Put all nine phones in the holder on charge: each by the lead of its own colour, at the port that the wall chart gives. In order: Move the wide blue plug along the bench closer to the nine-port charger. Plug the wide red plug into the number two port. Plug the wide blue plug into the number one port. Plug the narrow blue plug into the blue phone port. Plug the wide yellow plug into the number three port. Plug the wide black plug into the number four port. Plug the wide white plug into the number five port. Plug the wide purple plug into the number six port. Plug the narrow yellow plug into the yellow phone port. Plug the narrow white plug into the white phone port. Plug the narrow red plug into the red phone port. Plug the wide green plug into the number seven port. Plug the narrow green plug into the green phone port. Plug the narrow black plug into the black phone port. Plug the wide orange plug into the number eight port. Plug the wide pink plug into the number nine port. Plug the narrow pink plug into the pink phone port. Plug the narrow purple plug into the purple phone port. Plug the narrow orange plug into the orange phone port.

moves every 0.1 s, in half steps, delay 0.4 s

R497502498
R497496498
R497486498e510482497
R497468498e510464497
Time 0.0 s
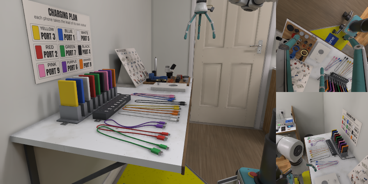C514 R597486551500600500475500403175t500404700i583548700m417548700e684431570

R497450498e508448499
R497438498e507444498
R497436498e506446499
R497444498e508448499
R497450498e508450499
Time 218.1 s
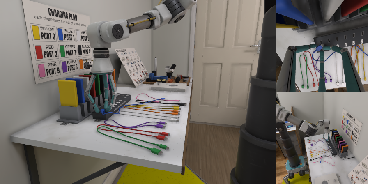C514 R466558419500600500586500551020t500472700i509506699m491505700e541459467

Rt500498500
Rt500498500
R504498501
R504492501
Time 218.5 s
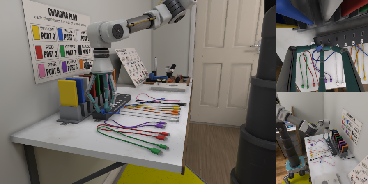C514 R466558419500600500586500551021t500471699i509506699m491506699e541459467

R504482501502502501500
R503470500500504503500
R503468500501512506500m500500501
R502474497503526510500
R504484495505536514500
R504492491508542516500
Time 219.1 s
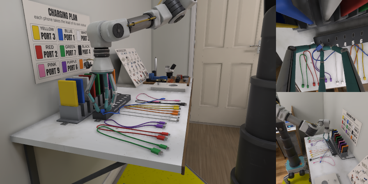C514 R466556419500600500586500551021t500471699i509506699m491506699e542458468

R504498491507542518500
R506500492507542518500
R505500494507542518500
R506502492508542516500
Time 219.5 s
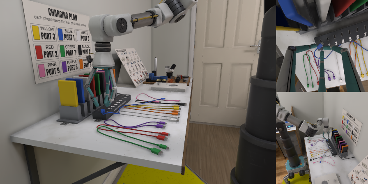C514 R466552418493600503594505534021t500471699i509506699m491506700e544459470

R503502490508542516500
R503504490508542516500
R503502490507544518500
R504504491507544518500
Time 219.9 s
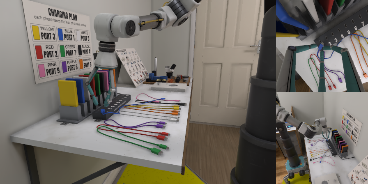C514 R466552417486599509598513513021t500471699i509506699m491506700e547463468

R504504491507542518500
R503504492508542516500
R503504492508542516500
R501502488508542519500
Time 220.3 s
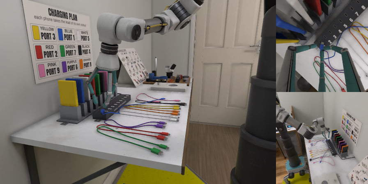C514 R465552416480596518597522488021t500471699i509506699m491506700e548468464

R503504490508542519500
R503502490508542519500
R502504491508544516500
R502504491508544516500
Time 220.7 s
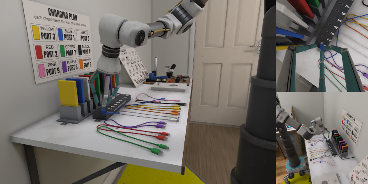C514 R465552415477593528588532466021t500471699i509506699m491506700e548472458

R500504490508542516500
R502504491507542518500
R502502491507542518500
R500502493507542518500
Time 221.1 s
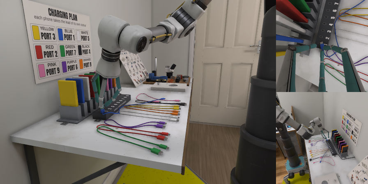C514 R465552414476589540571544445021t500471699i509506699m491506700e547477449

R500502490508542516500
R500504490508542516500
R500504490507542518500
R500504493507542518500
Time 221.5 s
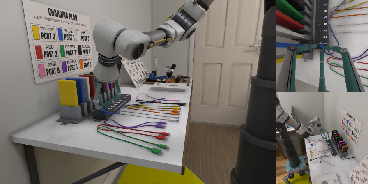C514 R465552413478585548553552433021t500471699i509506699m491506700e546479440

R499502494506534515500
R502502497504522508500
hold
hold
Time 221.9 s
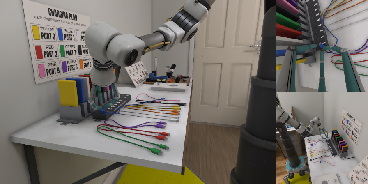C514 R465552411484580557526559424021t500471699i509506699m491506700e545481430

hold
R502500501t500503500i502501501m498501500
hold
Rt500502500
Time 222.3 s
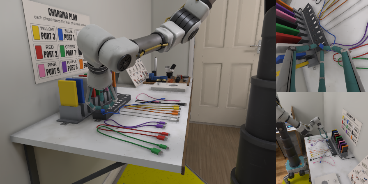C514 R465552411487579560516562423021t500471699i509506699m491506700e544481426

hold
hold
hold
hold
hold
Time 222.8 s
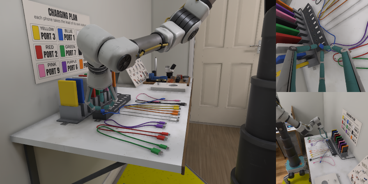C514 R465552411487579560516562423022t500473699i511506700m489507700e544481426

hold
R503514502
R503528502
R504536501
R503532500
R503524500
R502518501
R502516501
R502514501
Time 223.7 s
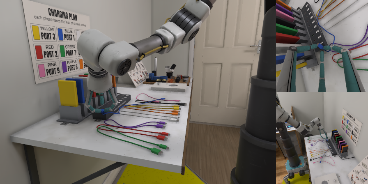C514 R465557411488579560516562423022t500473699i511506700m489507700e544481424

R503510502i500500499
hold
hold
hold
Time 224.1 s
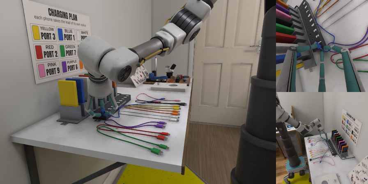C514 R465560411488579560516562423022t500473699i512507700m489507700e544482423

hold
Ri494497500m506496499
hold
Ri491495500
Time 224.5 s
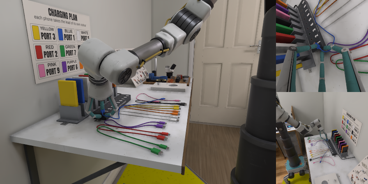C514 R465561411487579560516562423022t500473699i511507699m489507700e544482423

Ri488493499m501499500
Ri487492498
Ri483491495
Ri481490492
Ri481491491
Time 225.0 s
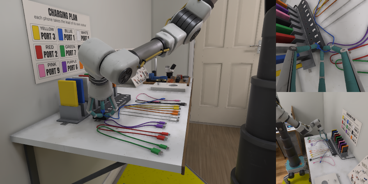C514 R465561411488579560517561423017t500473699i510505701m494503699e544482423

Ri483493492
Ri484494492
hold
hold
